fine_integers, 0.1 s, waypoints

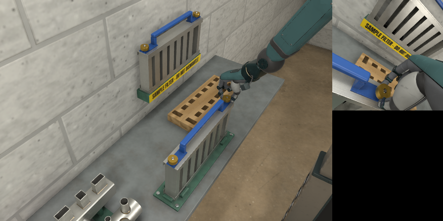R -70 -482 199, 0 0 -100, -29 -96 0, 10, tips 9 29 124, 21 65 125, 6 44 70. Base. Camera 695 -213 844, -61 -42 -67, -58 82 0
-6954,-48182,19927,-31046,4531,20,1023,881,2930,12421,2058,6506,12545,637,4400,7038,0,0,0

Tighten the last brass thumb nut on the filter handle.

-6928,-48131,20026,-31039,4535,20,0,1814,4283,11974,1850,5059,12062,637,4398,6960,-89,0,1
